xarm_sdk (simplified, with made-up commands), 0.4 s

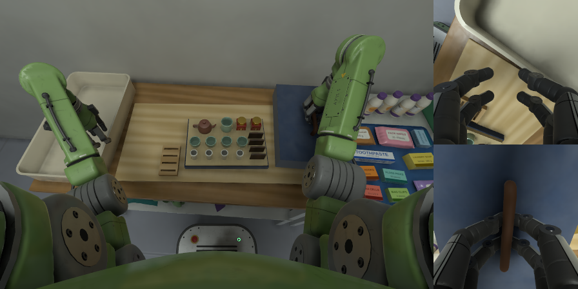R 504 -335 185, 1 0 -100, 0 100 0, 0, tips 18 -4 147, 18 8 147, -18 6 146, -18 -6 146. L 439 400 162, 0 0 -100, 86 50 0, 32, tips 18 24 146, 18 -24 146, -18 -24 147, -18 24 146. Base. Head 0 62. Camera 98 0 747, 47 0 -88, 0 -100 0
right.set_servo_cartesian([503.9, -335.0, 185.2, -179.7, 0.3, 179.8])
right.set_gripper_position(0)
right.move_thumb(18.5, -4.4, 146.8)
right.move_index(18.4, 7.7, 146.9)
right.move_middle(-18.4, 6.0, 145.6)
right.move_ring(-18.4, -6.1, 145.8)
left.set_servo_cartesian([439.1, 400.3, 161.6, 179.9, 0.2, 120.2])
left.set_gripper_position(216)
left.move_thumb(18.4, 23.9, 146.5)
left.move_index(18.4, -24.1, 146.3)
left.move_middle(-18.4, -24.3, 146.7)
left.move_ring(-18.4, 24.4, 146.5)
base.move(0.0, 0.0, 0.0)
head.move(0.1, 62.0)

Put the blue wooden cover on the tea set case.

right.set_servo_cartesian([500.4, -248.9, 201.6, -180.4, -0.4, 203.8])
right.move_thumb(18.3, 0.3, 144.6)
right.move_index(18.4, 1.0, 144.1)
right.move_middle(-18.4, 2.3, 144.1)
right.move_ring(-18.4, -2.8, 144.3)
left.set_servo_cartesian([439.2, 400.9, 161.2, 179.9, 0.2, 120.2])
left.set_gripper_position(214)
left.move_thumb(18.4, 23.7, 146.5)
left.move_index(18.4, -23.9, 146.2)
left.move_middle(-18.4, -24.8, 146.7)
left.move_ring(-18.4, 23.8, 146.3)
